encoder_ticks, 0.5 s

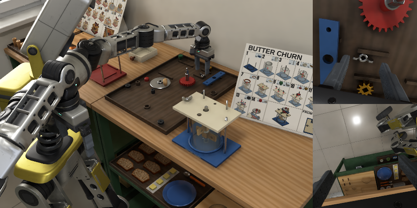R joints 117 57 -71 131 -49 110 -162, 250 -198 332, 0 0 -100, -91 41 0, 110. L joints 63 71 -67 30 88 -82 19, 351 705 52, 0 0 -100, -88 48 0, 52. Torso joints 442. Base. Camera 756 -806 970, -33 75 -58, 93 35 -7
3377,2697,1246,3537,1487,3296,203,110,2769,2859,1289,2394,3045,1118,2264,52,442,0,0,2048

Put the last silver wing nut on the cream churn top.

3377,2697,1246,3537,1487,3296,203,110,2756,2846,1292,2379,3049,1130,2270,49,442,0,0,2048
